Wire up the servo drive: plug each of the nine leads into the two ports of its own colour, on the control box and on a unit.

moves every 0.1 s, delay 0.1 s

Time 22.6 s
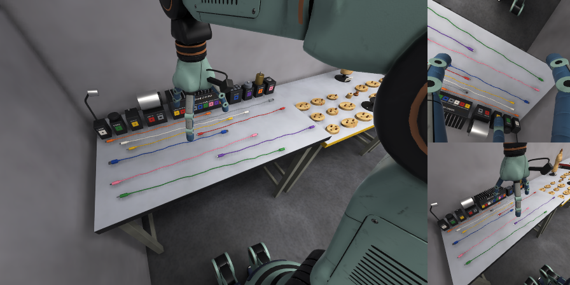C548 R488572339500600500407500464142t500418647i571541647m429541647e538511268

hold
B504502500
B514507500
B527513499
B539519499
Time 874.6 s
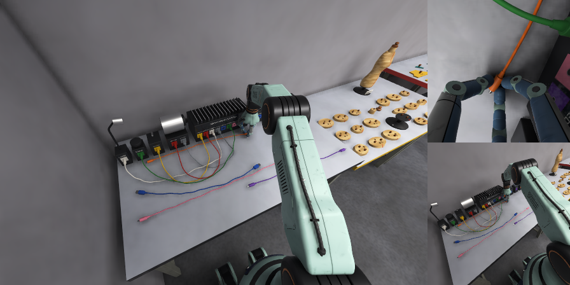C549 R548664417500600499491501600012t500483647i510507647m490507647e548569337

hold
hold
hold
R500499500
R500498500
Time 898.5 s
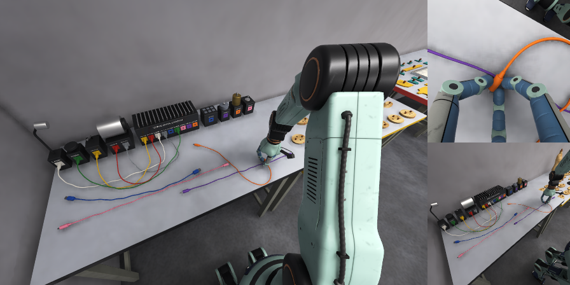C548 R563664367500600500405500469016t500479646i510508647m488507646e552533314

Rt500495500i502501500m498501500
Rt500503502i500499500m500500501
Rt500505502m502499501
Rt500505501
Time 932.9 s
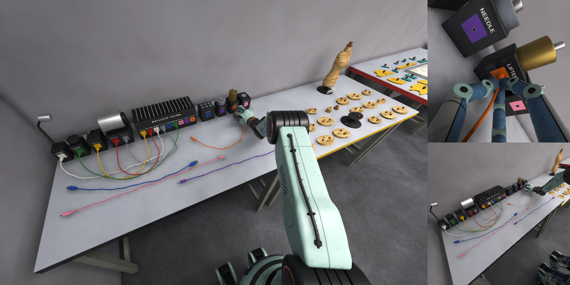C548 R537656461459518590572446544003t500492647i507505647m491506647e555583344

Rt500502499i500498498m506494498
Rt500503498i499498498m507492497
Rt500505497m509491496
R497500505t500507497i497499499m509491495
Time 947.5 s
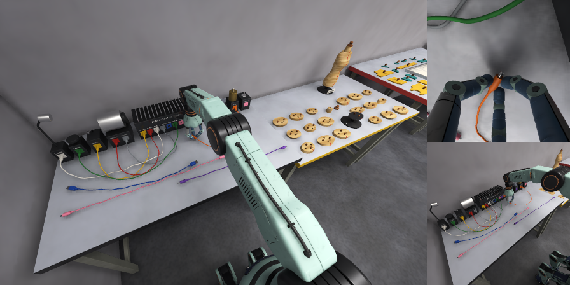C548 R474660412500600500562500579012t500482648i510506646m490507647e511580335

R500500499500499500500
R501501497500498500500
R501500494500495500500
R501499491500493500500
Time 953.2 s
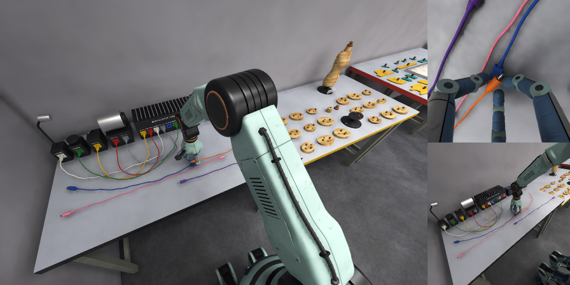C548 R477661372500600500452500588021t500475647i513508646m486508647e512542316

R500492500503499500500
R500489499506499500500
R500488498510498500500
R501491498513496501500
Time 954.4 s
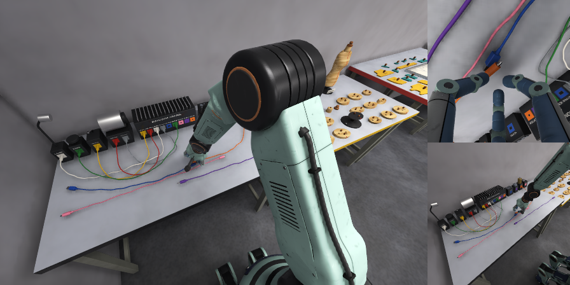C548 R479654371476589539446454570021t500475647i513508647m486507647e520527305

R505501499500496515500
R505501500498496516500
R505500501497496516500
R505500501496496515500
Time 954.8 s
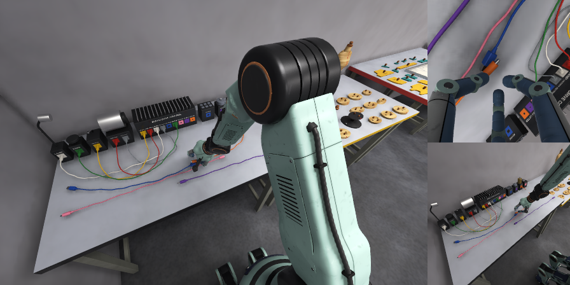C548 R480654372454581537454443568021t500475647i513508647m486507647e526527308

R506501501495496515500
R506502501494496514500
R505502502493495514500
R504503502492494514500
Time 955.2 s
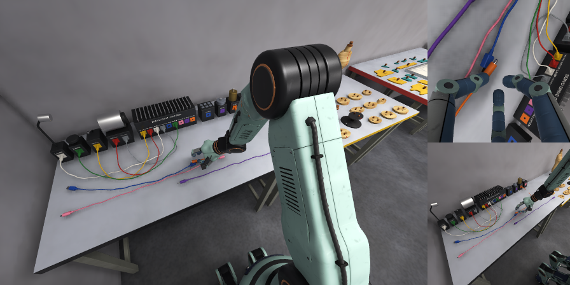C548 R482654372436572528462439570021t500475647i513508647m486507647e531531314

R505503502491494513500
R504502503491493512500
R503503503492492511500
R503504503492491510500
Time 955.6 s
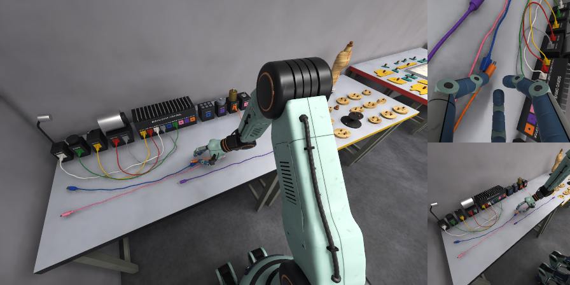C548 R483654372421561511466442575021t500475647i513508647m486507647e536539323

R503505503491490509500
R502505504491489508500
R501505504492487507500
R501504503493487506500
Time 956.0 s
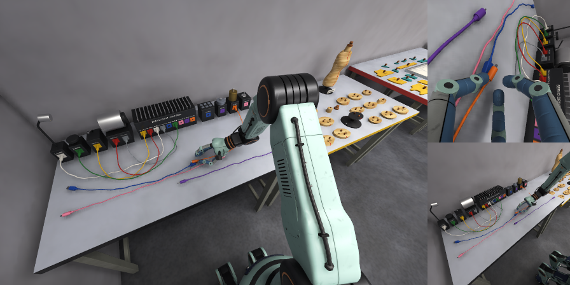C548 R484656373414550490461448576021t500475647i513508647m487507647e540550331

R501504502493487504500
R501505501494488503500
R500505501495490502500
R500504500497493501500
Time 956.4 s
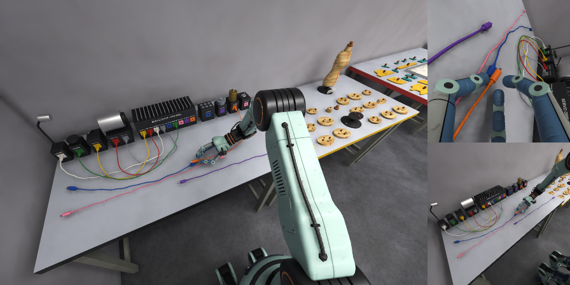C548 R485658373415543469450453573021t500475647i513508647m486507647e540562337

R499503500498495500500
R499503500
hold
hold
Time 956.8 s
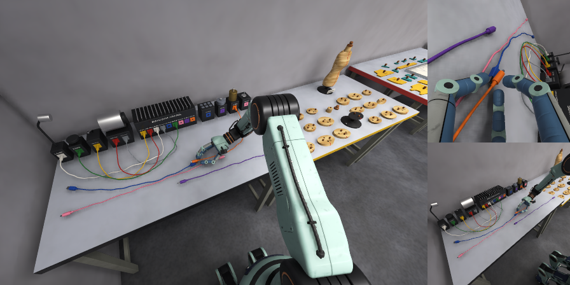C548 R484659373417542463445455571021t500475647i513508647m486507647e540567339

Rt500502500i503501500m502499500
Rt500511500i504502500
hold
Ri502501500
hold
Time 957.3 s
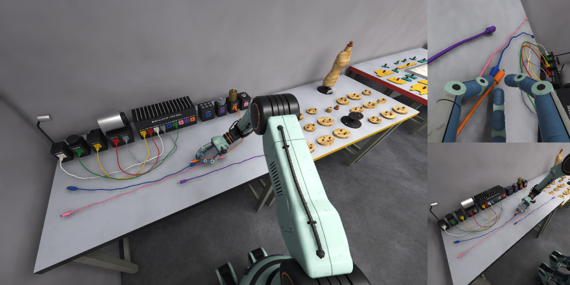C548 R484659373417542463445455571016t500485647i516509647m488507647e540567339

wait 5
R501502500
R501504500
R500505500
R500505500
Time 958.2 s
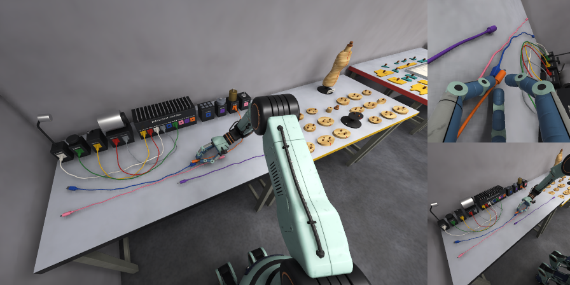C548 R485660373417542463445455571015t500486647i517510647m488506647e540567339

R500504499
R500503500
hold
hold
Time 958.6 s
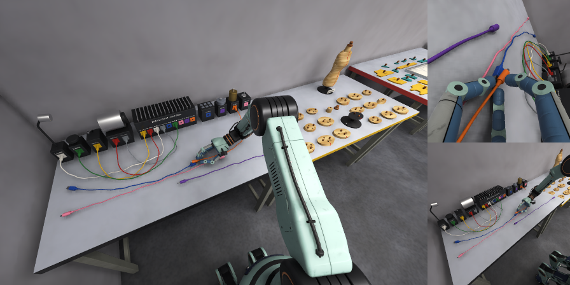C548 R485662373417542463446455571015t500486647i517510647m488506647e540569340

hold
Rt500506500i490494500m505498500
hold
Rm504498500
Ri496498499
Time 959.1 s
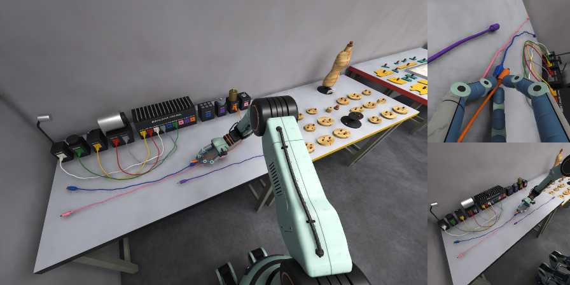C548 R485662373417542463445455571007t500490647i511506648m491506647e540569340

hold
hold
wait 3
R500499500
R500497500
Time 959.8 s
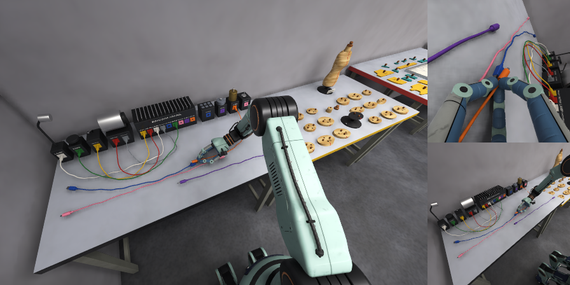C548 R485662373417542463445455571003t500490648i507504647m491506648e540569340

R500495500
R500493500500500501500
R500492500499500503500
R500492501498500504500
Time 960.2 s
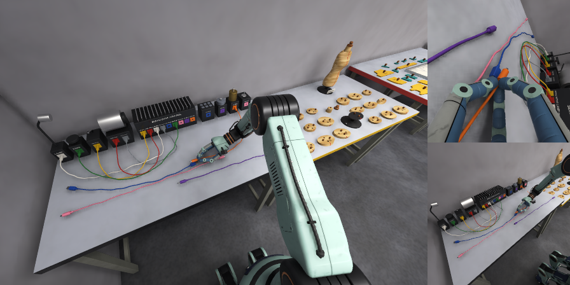C548 R485659373417541463446454571003t500490648i507504647m491506648e540567339

R501493501498500503500
R501494501499500503500
R501496501
R500497501
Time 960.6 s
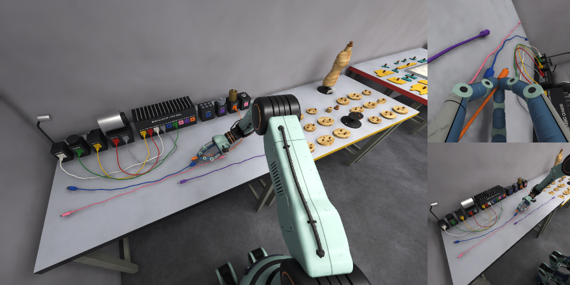C548 R485656373415537462448453572003t500490648i507504647m491506648e541568340

hold
hold
hold
R501500501500501501500
R503500502500503501500
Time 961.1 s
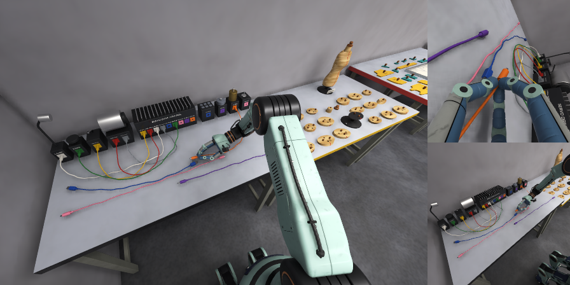C548 R485655373415536462448453572003t500490648i507504647m491506648e541567340

R504499503500505500500
R504498504500508499500
R505498505500511499500
R507498507500513499500
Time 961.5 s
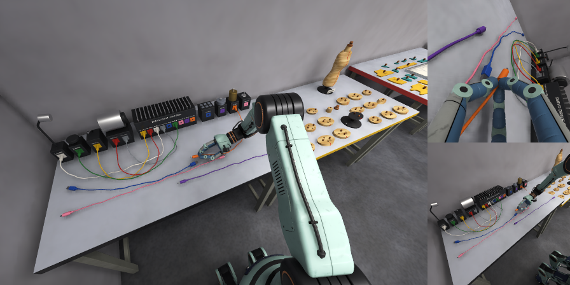C548 R486655375412536469454453576003t500490648i507504647m491506648e542565339

R507498507500514499500
R506498508500513500500
R506499508501513500500
R507499509501514499500
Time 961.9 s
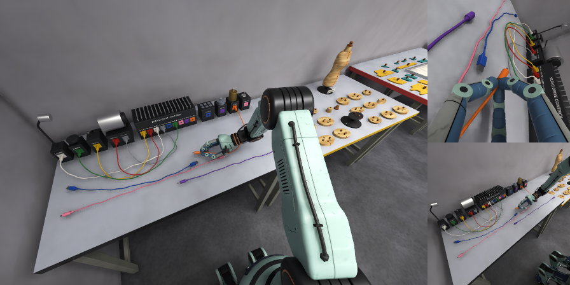C548 R489654379408537487470454583003t500490648i507504647m491506648e545560337

R507499509500514499500
R506498510500513499500
R506499510500513499500
R507499511501514499500
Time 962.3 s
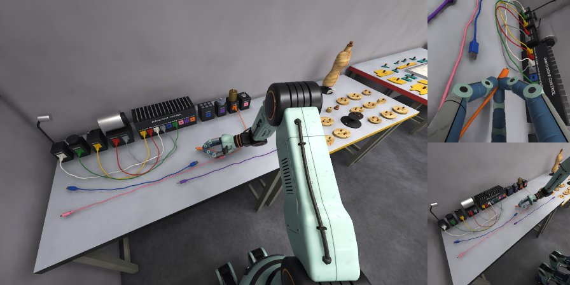C548 R492654383408538507487453587003t500490648i507504647m491506648e546555335

R507498511501514500500
R506498511500514500500
R504499511500514499500
R502499511500514499500
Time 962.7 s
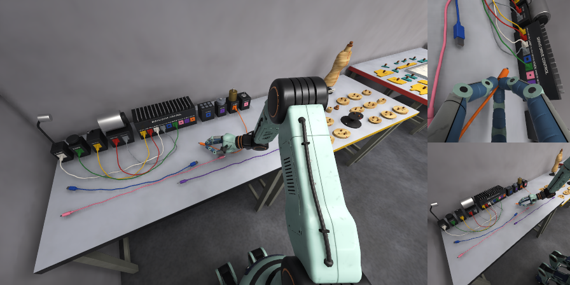C548 R495653389411538526505453588003t500490648i507504647m491506648e547552333

R502499511501514499500
R501500510501513500500
R499500510500513500500
R498500511500514499500
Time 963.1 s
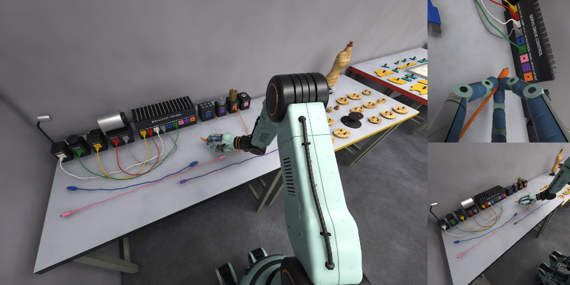C548 R496653394419539544523452585003t500490648i507504647m491506648e544549331

R497499510501514499500
R496499511501514499500
R495499512500514499500
R495499513500514499500
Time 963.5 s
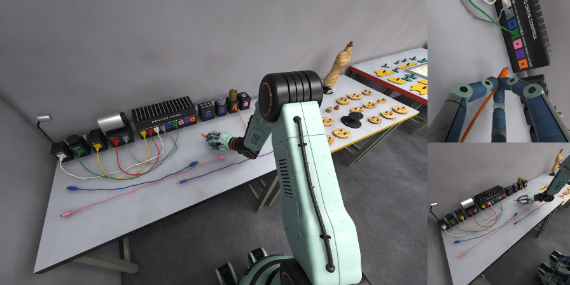C548 R495653399430539560539451578003t500490648i507504647m491506648e539547330

R495499513501514500500
R494500513501513500500
R494500514500513499500
R493500515500512499500
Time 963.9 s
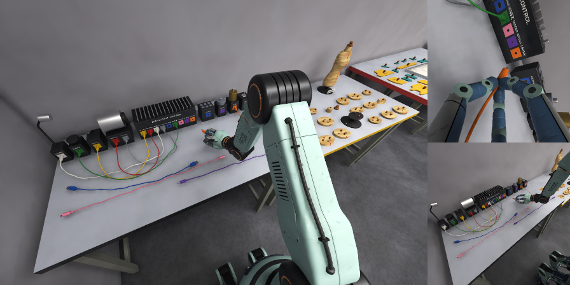C548 R493653406444539573554451568003t500490648i507504647m491506648e533547328

R489500515500509500500
R485500515500507500500
R483500514501505499500
R482501514501505499500
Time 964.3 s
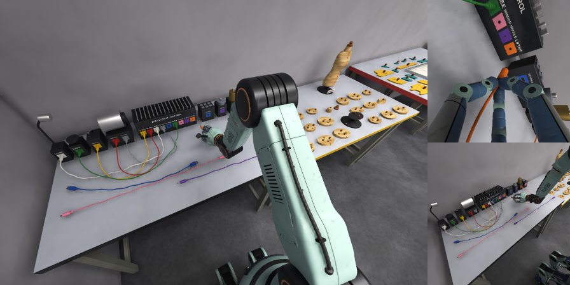C548 R489653413455540580563451560003t500490648i507504647m491506648e527549328

R482501514500505500500
R483502514500504500500
R486504516500503500500
R489506517
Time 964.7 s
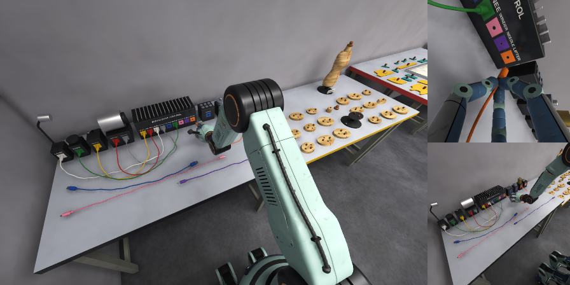C548 R481653419461540583567450556003t500490648i507504647m491506648e521552328

R492505515
R495503511
R497501508
R499501505
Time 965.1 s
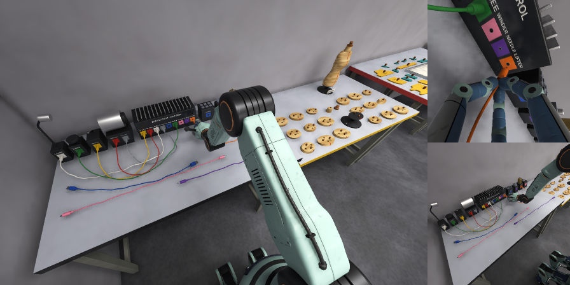C548 R481659424462540584568450554003t500490648i507504647m491506648e523561328

hold
R500500501
hold
hold
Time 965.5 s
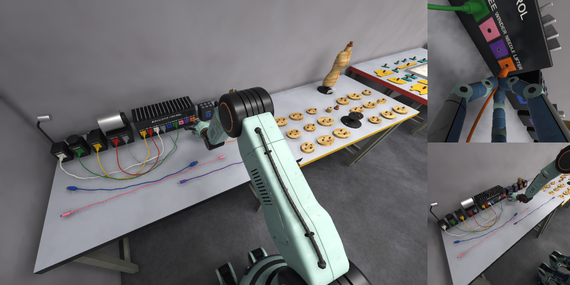C548 R477656427462540583567450555003t500490648i507504647m491506648e519558330

R499500499501502500500
R498501498501503500500
R497501498501502501500
R497500499502502501500
